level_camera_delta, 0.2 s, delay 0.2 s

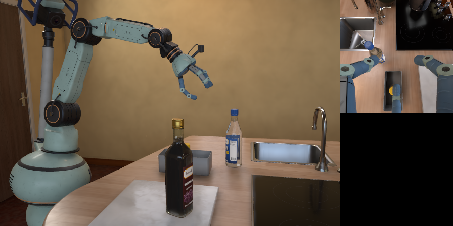R 122 81 1068, 62 76 -18, -60 32 -73, 77, tips 0 -47 147, 40 23 146, -40 23 147. Camera 1320, 0 16 99, 100 2 0

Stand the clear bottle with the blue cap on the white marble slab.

R556524574500492496501t500499499i500500500m500500500
